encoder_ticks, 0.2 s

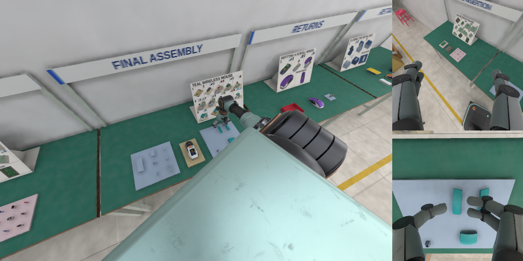R joints 8 40 61 42 -75 88, 410 -559 36, 0 1 -100, -29 -96 0, 33, tips 0 -27 129, 12 23 131, -12 24 130. L joints 54 146 142 -60 71 -39, 306 376 700, 63 38 -68, 39 -91 -14, 126, tips 0 75 145, 12 -74 147, -12 -74 147. Torso joints 872. Base. Head -42 56. Camera 105 -49 814, 42 -37 -83, -67 -74 0
2134,2503,2740,2520,1192,3046,33,0,-27,129,12,23,131,-12,24,130,2660,3709,3660,1364,2858,1603,126,0,75,145,12,-74,147,-12,-74,147,872,0,0,2048,1570,2684

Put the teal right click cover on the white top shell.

2141,2489,2716,2505,1211,3036,30,0,-25,129,12,23,131,-12,23,130,2660,3710,3661,1365,2858,1603,126,0,75,145,12,-74,147,-12,-74,147,872,0,0,2048,1570,2684
